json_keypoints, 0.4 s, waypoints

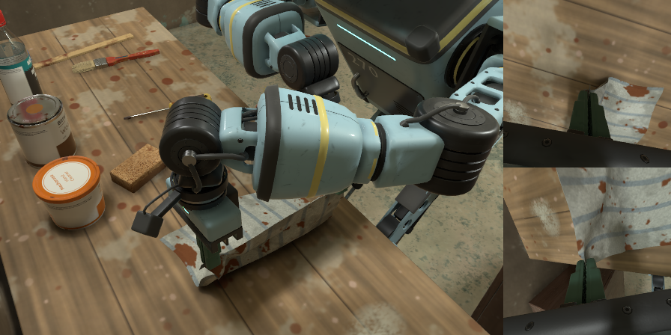R 418 220 130, -3 48 -88, 5 -88 -48, 2. L 666 238 133, 1 8 -100, 6 -99 -8, 2. Camera 824 600 672, -39 -62 -68, -85 53 0
{"right": {"points": [421.6, 162.9, 234.9, 417.8, 230.0, 134.8, 418.9, 210.7, 124.3]}, "left": {"points": [664.8, 228.2, 253.0, 666.3, 227.5, 132.5, 665.1, 249.4, 134.3]}}

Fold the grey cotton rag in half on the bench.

{"right": {"points": [422.6, 126.9, 234.9, 418.9, 193.1, 134.3, 419.9, 175.5, 124.7]}, "left": {"points": [669.0, 178.5, 253.0, 670.5, 178.7, 132.6, 669.4, 198.6, 134.2]}}
